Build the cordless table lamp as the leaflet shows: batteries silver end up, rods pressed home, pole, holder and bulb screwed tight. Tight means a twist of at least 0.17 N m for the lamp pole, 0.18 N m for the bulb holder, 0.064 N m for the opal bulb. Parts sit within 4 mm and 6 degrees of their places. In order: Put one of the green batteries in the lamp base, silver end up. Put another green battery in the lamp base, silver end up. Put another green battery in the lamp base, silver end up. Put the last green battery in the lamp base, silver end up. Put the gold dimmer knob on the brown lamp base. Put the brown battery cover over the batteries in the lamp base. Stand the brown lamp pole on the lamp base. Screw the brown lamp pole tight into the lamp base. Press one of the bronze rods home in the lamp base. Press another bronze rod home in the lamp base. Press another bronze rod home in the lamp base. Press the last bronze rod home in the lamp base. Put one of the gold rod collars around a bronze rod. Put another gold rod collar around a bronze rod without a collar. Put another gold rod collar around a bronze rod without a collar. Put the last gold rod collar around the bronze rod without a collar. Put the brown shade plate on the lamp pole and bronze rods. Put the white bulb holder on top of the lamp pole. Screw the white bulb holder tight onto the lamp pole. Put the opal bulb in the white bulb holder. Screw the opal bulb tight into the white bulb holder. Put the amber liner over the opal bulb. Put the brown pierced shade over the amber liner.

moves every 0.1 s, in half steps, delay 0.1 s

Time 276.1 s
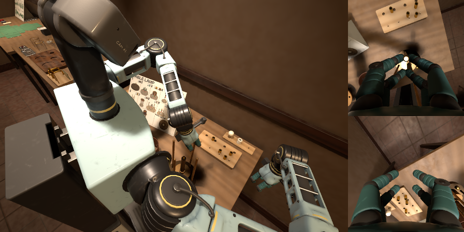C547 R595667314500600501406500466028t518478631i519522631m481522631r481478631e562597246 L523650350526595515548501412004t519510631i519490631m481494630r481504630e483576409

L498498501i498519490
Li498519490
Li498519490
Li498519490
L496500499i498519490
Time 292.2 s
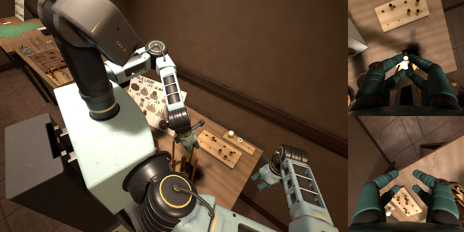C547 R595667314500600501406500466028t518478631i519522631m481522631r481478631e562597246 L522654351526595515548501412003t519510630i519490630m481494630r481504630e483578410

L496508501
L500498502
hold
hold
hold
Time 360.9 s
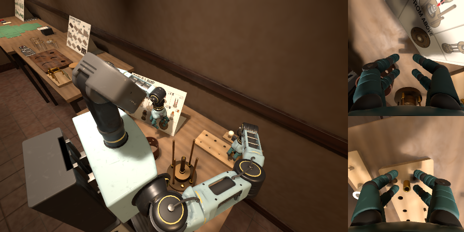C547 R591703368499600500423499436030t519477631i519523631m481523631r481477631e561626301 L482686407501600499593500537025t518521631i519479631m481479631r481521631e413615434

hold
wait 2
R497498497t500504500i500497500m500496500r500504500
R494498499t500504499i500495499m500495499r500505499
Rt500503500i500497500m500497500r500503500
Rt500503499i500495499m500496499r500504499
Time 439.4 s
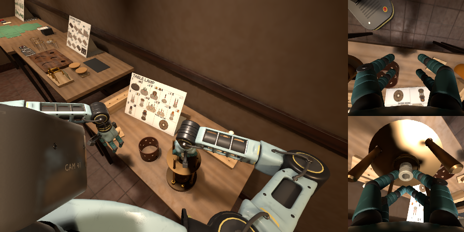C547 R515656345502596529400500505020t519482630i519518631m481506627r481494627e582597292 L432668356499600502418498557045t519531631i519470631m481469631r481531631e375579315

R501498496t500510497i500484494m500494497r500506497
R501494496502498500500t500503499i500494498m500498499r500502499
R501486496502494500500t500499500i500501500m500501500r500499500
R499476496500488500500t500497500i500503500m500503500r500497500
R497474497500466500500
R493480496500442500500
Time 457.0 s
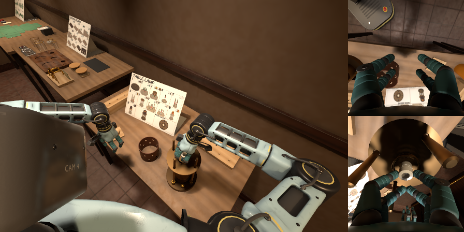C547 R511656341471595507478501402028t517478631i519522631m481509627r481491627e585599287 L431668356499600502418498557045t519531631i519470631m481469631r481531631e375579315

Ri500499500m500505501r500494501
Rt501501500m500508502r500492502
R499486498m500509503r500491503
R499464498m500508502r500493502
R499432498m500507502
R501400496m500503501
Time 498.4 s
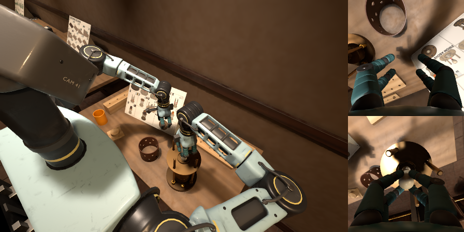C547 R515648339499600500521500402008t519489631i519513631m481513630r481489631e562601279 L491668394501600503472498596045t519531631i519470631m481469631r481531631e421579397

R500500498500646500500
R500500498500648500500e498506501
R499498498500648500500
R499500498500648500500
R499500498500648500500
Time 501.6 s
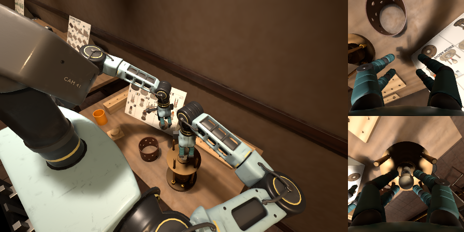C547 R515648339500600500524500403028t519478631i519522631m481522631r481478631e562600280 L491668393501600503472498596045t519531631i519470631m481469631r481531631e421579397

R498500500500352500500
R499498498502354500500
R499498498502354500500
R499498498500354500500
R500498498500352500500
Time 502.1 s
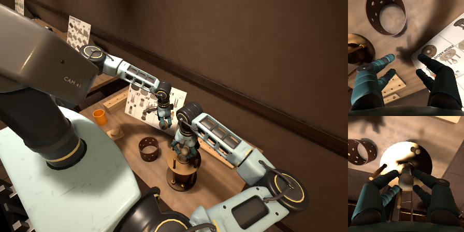C547 R516649339500600500597500477028t519478631i519522631m481522631r481478631e562598280 L491668393501600503472498596045t519531631i519470631m481469631r481531631e421579397

R500500498500352500500
R501500496500352500500
R500500498500354500500
R499500498500354500500
R499500498500354500500
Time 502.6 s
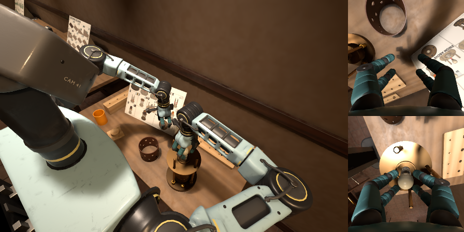C547 R517649340500600500565500576028t519478631i519522631m481522631r481478631e563596280 L491668393501600503472498596045t519531631i519470631m481469631r481531631e421579397

R499500498500352500500
R499500498500356500500
R499500498500374500500
R499498498500400500500
R498498500500438500500
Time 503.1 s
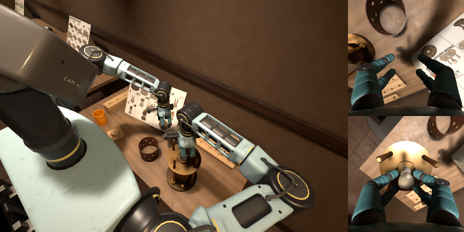C547 R516649341500600501468499595028t519478631i519522631m481522631r481478631e563594280 L491668393501600503472498596045t519531631i519470631m481469631r481531631e421579397

hold
hold
hold
hold
Rt500506500i500495500m500496500r500505500
hold
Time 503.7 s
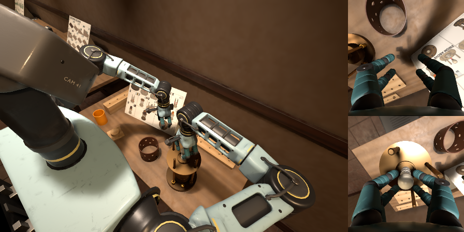C547 R516649341500600500450500587028t519478631i519522631m481522631r481478631e563594280 L491668393501600503472498596045t519531631i519470631m481469631r481531631e421579397

R499500498500504500500t500506500i500495500m500496500
R500500498500510500500t500506500i500495500m500496500r500505500
R500500498500530500500t500506500i500495500m500496500r500505500
R500498498500554500500t500501500i500495500m500496500r500505500e500494502
R498498500500588500500i500499500m500496500r500505500
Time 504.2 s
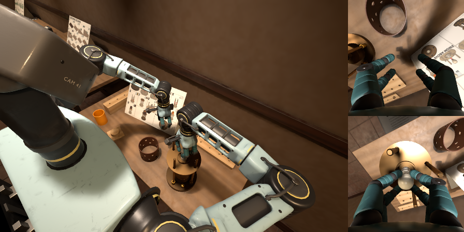C547 R516649341500600500456500590013t519486632i519515631m481517631r481485631e563594280 L491668393501600503472498596045t519531631i519470631m481469631r481531631e421579397

R498500500500612500500i500500499m500496500r500499500
R500500500500628500500m500496500r500499500
R500500500500634500500t500504498i500495498m500498499r500505498
R500498498500636500500t500507498i500491498m500496498r500510497
R499498498500636500500i500492498
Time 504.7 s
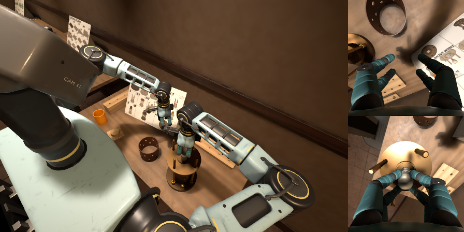C547 R517649341500600500533500594013t519485632i519514631m481513631r481485631e563595280 L491668393501600503472498596045t519531631i519470631m481469631r481531631e421580397

R499498498500636498500m500495498r500508497
R500500500500636498500
R500500500500636500500
R502498499500636500500
R502498499500636500500
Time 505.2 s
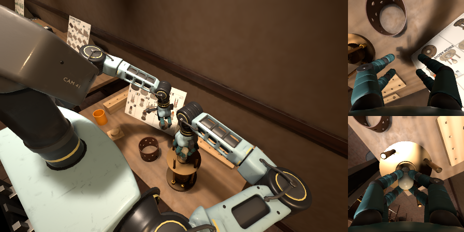C547 R516649339500600500599500512008t519488631i519512631m481512630r481488631e562597280 L491668393501600503472498596045t519531631i519470631m481469631r481531631e421580397

R500500498500636498500
R500500498500638498500
R500498498500636500500
R500500498500636500500
R500500498500636500500
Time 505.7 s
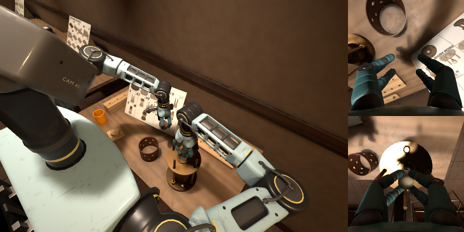C547 R516649339500600500570500428008t519488631i519512631m481512630r481488631e562599279 L491668393501600503472498596045t519531631i519470631m481469631r481531631e421580397

R500500498500636498500
R500500498500632500500
R500500498500608500500
R500500498500580500500
R500500498500558500500
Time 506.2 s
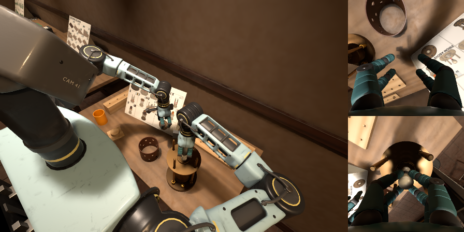C547 R515649340499600500475500403008t519488631i519512631m481512630r481488631e562602279 L491668393501600503472498596045t519531631i519470631m481469631r481531631e421580397

R500500498500550500500
R500500498500548500500
R500500498500548500500
R500500498500548500500
R500500498500548500500
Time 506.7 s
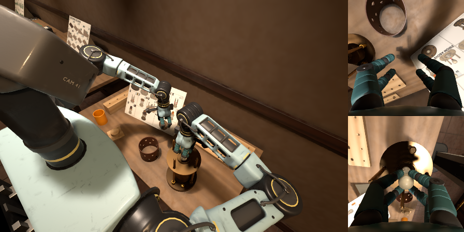C547 R515649340499600500443500418008t519488631i519512631m481513630r481488631e561603279 L491668393501600503472498596045t519531631i519470631m481469631r481531631e421580397

R500500498500548500500
R500500498500550500500i500493497r500505498
R500500498500550500500
R499500496500546500500t499503499i500494498r500504499
R499500498500538500500t499503498
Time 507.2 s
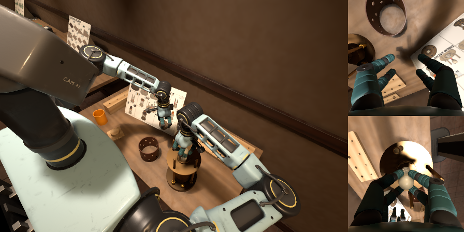C547 R515649340499600500417500444007t519488631i519512631m481513630r481489630e561605279 L491668393501600503472498596045t519531631i519470631m481469631r481531631e421580397

R500500498500492500500
hold
Ri500494498
hold
hold
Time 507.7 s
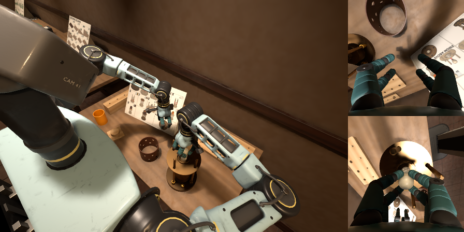C547 R515649340499600500415499447008t519488630i519512631m481512630r481488631e561605279 L491668393501600503472498596045t519531631i519470631m481469631r481531631e421580397

R500500498500508500500
R500498498500514500500
R500498498500514500500
hold
Rt500503499m500496498
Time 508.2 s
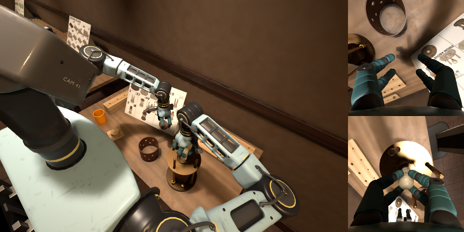C547 R515649341499600500412499452008t519488630i519512631m481513630r481489631e561605279 L491668393501600503472498596045t519531631i519470631m481469631r481531631e421580397

Ri500493497
hold
Rm500495499
R499500498500504500500
R500500498500512500500
R500500498500514500500
hold
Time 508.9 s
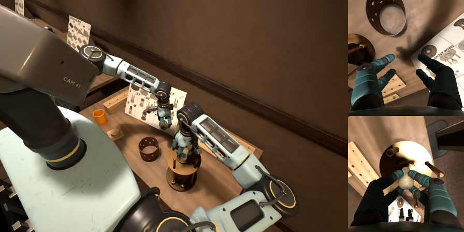C547 R515649341499600500410499457007t519488630i519511630m481513631r481489631e561605279 L491668393501600503472498596045t519531631i519470631m481469631r481531631e421580397

hold
hold
Rt500502499i500495498m500496498r500503499 L478502505500502500500t500506500i500494500m500494500r500506500
Rt500501500i500498500m500499500r500501500 L453506513500504500500t500517500i500482500m500483500r500518500
Rt500499500i500501500m500501500r500499500 L421512525500506500500
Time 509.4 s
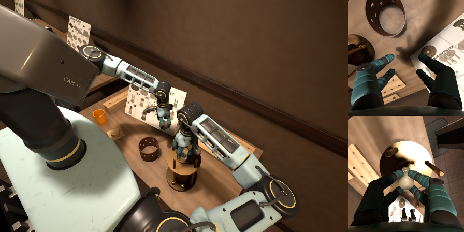C547 R515649341499600500409499458008t519488630i519512631m481514631r481490631e561605279 L488668395501600503473498596059t519538631i519463631m481463632r481537631e418580398

R498496500t500497500i500503500m500503500r500496500 L396518535500508500500
R498480500t500495500i500505500m500505500r500494500 L378522541498510500500
R499458498t500491500i500510500m500509500r500488500 L369522545498510500500e377526487
R499430496i500510500m500507500r500489500e508452510 L367522544500510502500e377528479
R504416491i500506500m500503500r500494500e514428503 L365522542500510502500e383532466
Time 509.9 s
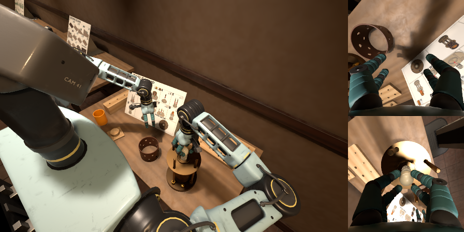C547 R515643341499600500409499458025t519479631i519520631m481521631r481480631e561602280 L463672404502600502479499598080t519548631i519452631m481453631r481548631e394583397

R533428475i500502500e523424475 L370522541500510502500e392532462
R564454459e530450438 L372522541500510502500e403526459
R591490443500502500500 L375520544500510502500e416516456
R602514433 L375520544501510502500
R607530428 L373522544502510500500
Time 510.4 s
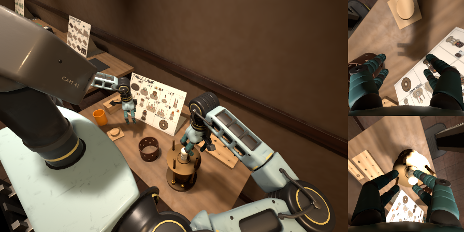C547 R528635332499600501409500459029t519478631i519523631m481522631r481478631e567593266 L436677414502600501487499599080t519548631i519452631m481452631r481548631e372588388

R605534428 L371524543500510500500
R606534426 L369524543500510502500
R604536425 L369522543500510502500
R606536426 L370522541500510502500
R605538430 L369522543501510502500
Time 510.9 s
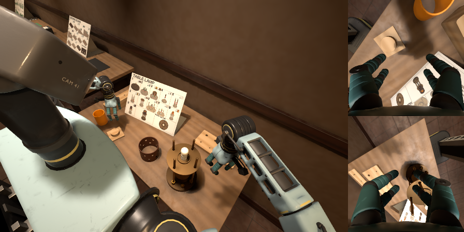C547 R550643317499600501409499459029t519478631i519523631m481522631r481478631e567593241 L408683425502600500495500600080t519548631i519452631m481452631r481548631e361590378

R601536435 L371522543502510500500
R596532440 L378522541502510500500
R581524449 L398518534500508500500
R561516462 L423514526500506502500
R537510476 L455508515501504502500
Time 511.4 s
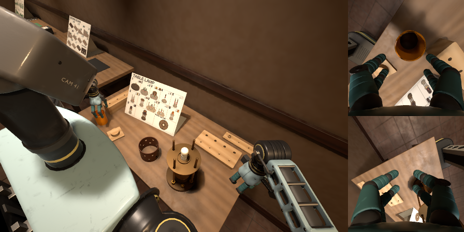C547 R568649305499600500409499459029t519478631i519523631m481522631r481478631e564592229 L385687433502600499501501600080t519548631i519452631m481452631r481548631e358590375

R520506487500500498500 L477504509
L491500502
hold
hold
hold
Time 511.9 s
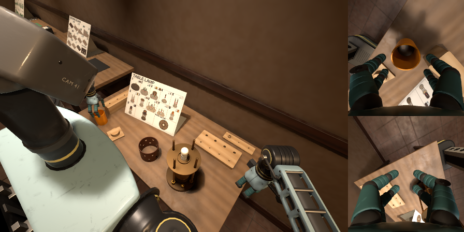C547 R572650303500600500409500459029t519478631i519523631m481522631r481478631e563592226 L381688435501600500503500600080t519548631i519452631m481452631r481548631e359591376

hold
hold
L502498499
hold
L503498497
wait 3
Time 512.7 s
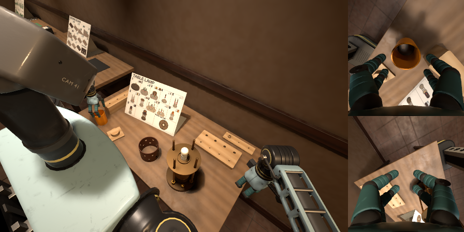C547 R572650303500600500409500459029t519478631i519523631m481522631r481478631e563592226 L381688435501600500503500600080t519548631i519452631m481452631r481548631e359591376

L492508498
L488520497
L488534497
L493540496
L499538498
L499530498
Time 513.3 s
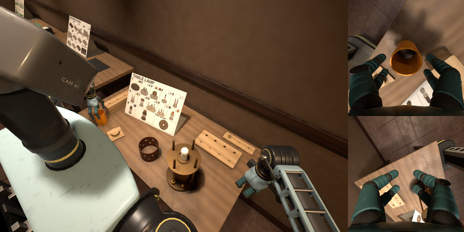C547 R572650303500600500409500459029t519478631i519523631m481522631r481478631e563592226 L380693434501600500503500600080t519548631i519452631m481452631r481548631e361591378

L500518498
hold
hold
hold
Lt500494500i500507500m500505500r500494500
Lt500488500i500513500m500511500r500488500
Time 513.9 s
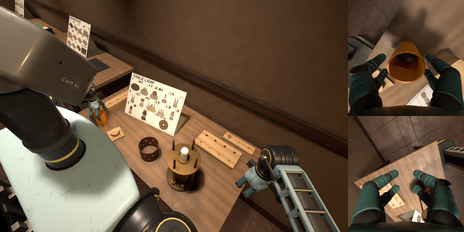C547 R572650303500600500409500459029t519478631i519523631m481522631r481478631e563592226 L380697434501600500503500600080t519548631i519452631m481452631r481548631e363592380

Lt500488500i500513500m500511500r500488500
Lt500489500i500512500m500511500r500488500
Lt500499500i500503500m500501500r500499500
Lt500497499i500509499m500504499r500496499
L499494496t500495499i500511499m500506499r500494499
L501476496t500492499i500513499m500509499r500491499
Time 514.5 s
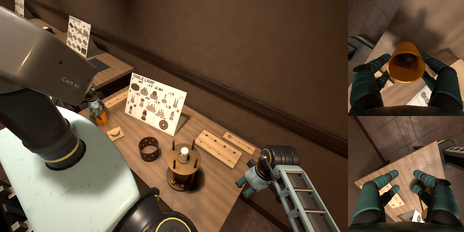C547 R572650303500600500409500459029t519478631i519523631m481522631r481478631e563592226 L380697434501600500503500600060t519538631i519462631m481464631r481536631e363592380

L508452492i500513499
L533434475
L561428456m500507499
L586426439
L600428433
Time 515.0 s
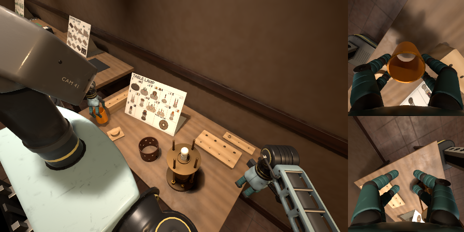C547 R571650303500600500409500459029t519478631i519523631m481522631r481478631e563592226 L384688431501600500503500600059t519537631i519463631m481465631r481536631e357590374

L605434428
L606438426
L606442426
L606442426
L606442426
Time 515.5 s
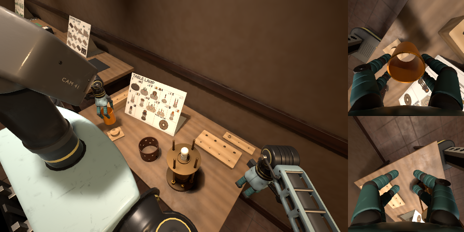C547 R572650303500600500409500459029t519478631i519523631m481522631r481478631e563592227 L408673415501600501502499600058t519537631i519463631m481465631r481536631e354589370

L606442426
L606440424
L607438422
L609436423
L611436423
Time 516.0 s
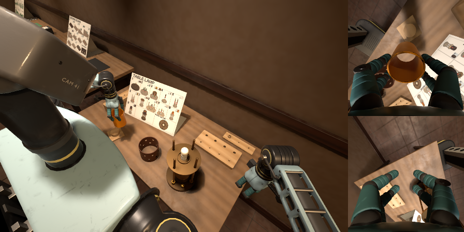C547 R572650303500600500409500459029t519478631i519523631m481522631r481478631e563592227 L430660399501600501502499600058t519537631i519463631m481465631r481536631e361588378

L611436423
Re500500498 L609436423e591480571
L607436422e600474567
R499498498 L606436424e612466562
L606436424e622466554
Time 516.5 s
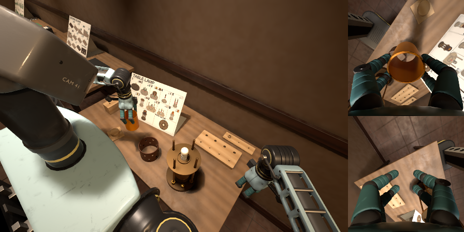C547 R572650303500600500409500459029t519478631i519523631m481522631r481478631e563592226 L451647384501600501502499600058t519537631i519463631m481465631r481536631e375586389

L606436426e632460542
L604436423
L603436421
L603438419
L603440419
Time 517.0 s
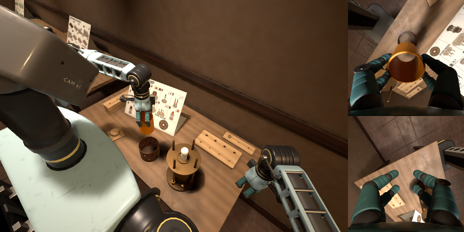C547 R572650303500600500409500459029t519478631i519523631m481522631r481478631e563592226 L476632367501600501502499600058t519537631i519463631m481465631r481536631e409576398

L605440422
L604438423
L606436424
L604438423e617458445
L606450424
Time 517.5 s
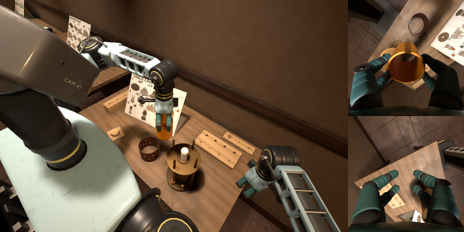C547 R572650303500600500409500459029t519478631i519523631m481522631r481478631e563592226 L498619351500600501502499600058t519537631i519463631m481465631r481536631e436568390

L599472426
L574526445
L541580467
L514618487
L499628496
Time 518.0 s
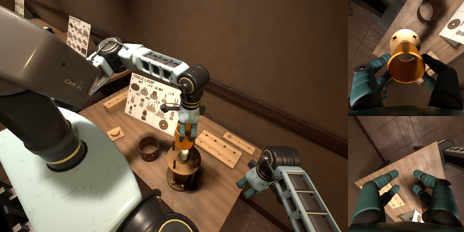C547 R572650303500600501409500459029t519478631i519523631m481522631r481478631e563592226 L515622338500600501502499600058t519537631i519463631m481465631r481536631e451569382

L497610497
L497586497
L499552496
L499528498
hold
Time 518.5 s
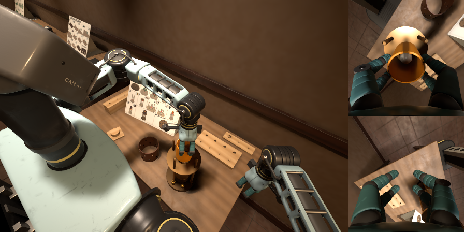C547 R572650303500600501409500459029t519478631i519523631m481522631r481478631e563592226 L515642338501600500503500600058t519537631i519463631m481465631r481536631e453577383

hold
hold
hold
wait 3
L494500500
hold
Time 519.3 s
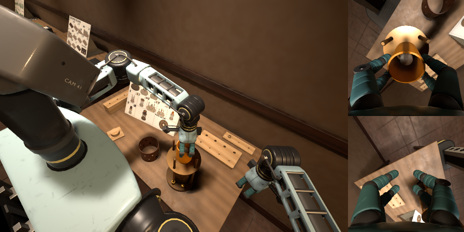C547 R572650303500600501409500459029t519478631i519523631m481522631r481478631e563592226 L515643338501600500503500600058t519537631i519463631m481465631r481536631e453577383

hold
hold
L496498499
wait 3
L498500500498500500500
L500504500
L500508498
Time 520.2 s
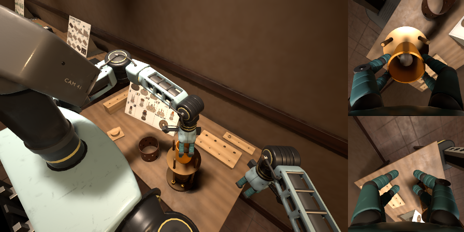C547 R572650303500600501409500459029t519478631i519523631m481522631r481478631e563592226 L515643338501600500503500600058t519537631i519463631m481465631r481536631e452577383

L498510500
L498512500
L496512499
L496512499
L496512499
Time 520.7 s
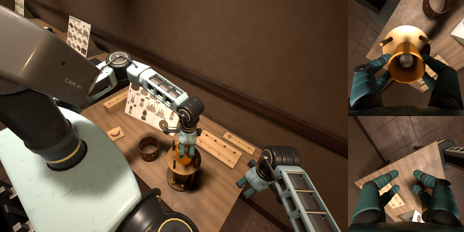C547 R572650303500600501409500459029t519478631i519523631m481522631r481478631e563592226 L516645338501600499503501600058t519537631i519463631m481465631r481536631e453578383

L498510500
hold
L496498499
hold
hold
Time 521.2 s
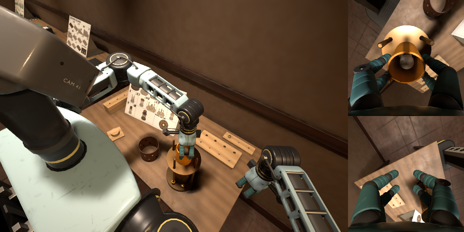C547 R572650303500600501409500459029t519478631i519523631m481522631r481478631e563592226 L515647338501600499503500600058t519537631i519463631m481465631r481536631e453579383

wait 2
Li501512498m501507499r501491499
Lt499494500i501510499m501506500r501492500
L498498501t500498500i500504500m500502500r500497500
Lt500501500i500499500m500499500r500501500
Lt500503500i500497500m500497500r500503500
Lt500505500i500496500m500495500r500505500
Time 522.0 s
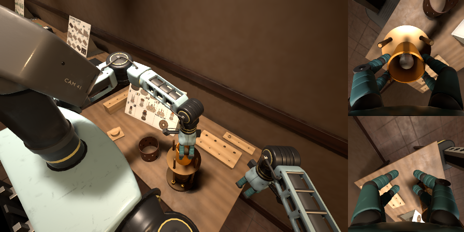C547 R572650303500600501409500459029t519478631i519523631m481522631r481478631e563592226 L515647338501600499503501600061t519539631i519461631m481463631r481538631e453579383

Lt500508500i500492500m500491500r500509500
Lt500505500i500494500m500493500r500507500
Li500497500r500504500
L498498500t499500500
L498480500
L499456498
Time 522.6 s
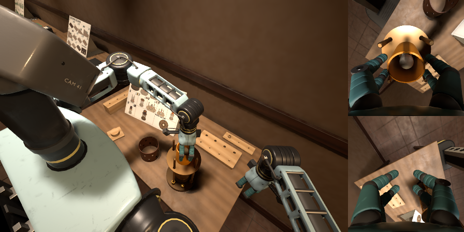C547 R572650303500600501409500459029t519478631i519523631m481522631r481478631e563592226 L516647338501600499502501600074t519545631i519455631m481455631r481545631e453579383

L494420499
L490394499
L462410488
L430450476
L404508471
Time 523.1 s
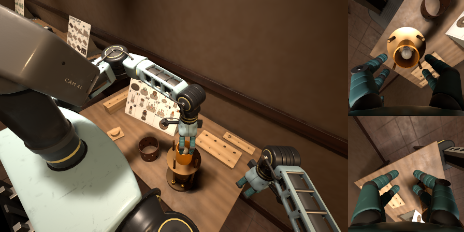C547 R572650303500600501409500459029t519478631i519523631m481522631r481478631e563592226 L513630337502600499502500600074t518545631i519455631m481455631r481545631e449571384

L393552481
L400582505
L413598533
L427604558
L435606570
